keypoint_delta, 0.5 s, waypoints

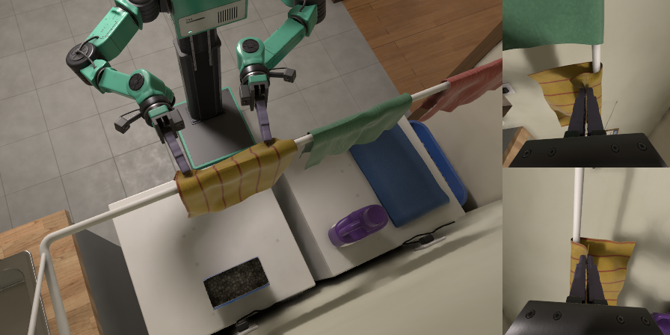R -94 724 255, 45 -9 -89, 4 100 -9, 2. L 74 724 328, 15 -9 -98, -3 -100 8, 3. Camera 2245, 5 94 34, 100 -6 0

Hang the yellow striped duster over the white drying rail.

R501506500499509499499500500 L501506500500500500500509500
